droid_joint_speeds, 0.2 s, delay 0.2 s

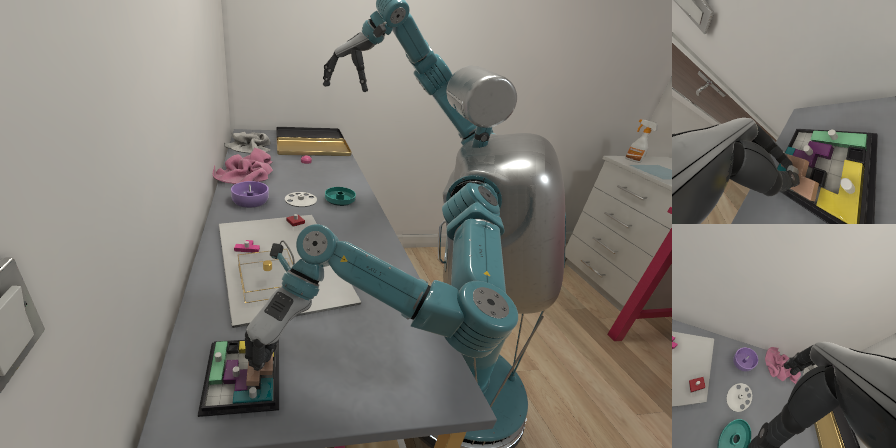R joints 151 -2 -74 54 85 -106 56, 543 16 407, 0 0 -100, 100 0 0, 96, tips 15 -12 123, 21 106 124, 4 106 125. L joints 140 109 -111 109 43 -93 83, 391 669 51, 10 6 -99, -8 -99 -7, 0, tips 15 -36 125, 16 -58 126, 6 -44 69. Torso joints 130. Camera 127 1035 584, 32 -81 -50, -91 -41 7

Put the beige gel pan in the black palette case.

[0.00, 0.00, 0.00, 0.00, 0.00, 0.00, 0.00, 0.00, 0.000, 0.000, 0.000, 0.000, 0.000, 0.000, 0.000, 0.000, 0.000, -0.03, 0.02, -0.03, 0.03, -0.02, 0.04, 0.04, 1.00, 0.000, 0.000, 0.000, 0.000, 0.000, 0.000, 0.000, 0.000, 0.000, 0.000]
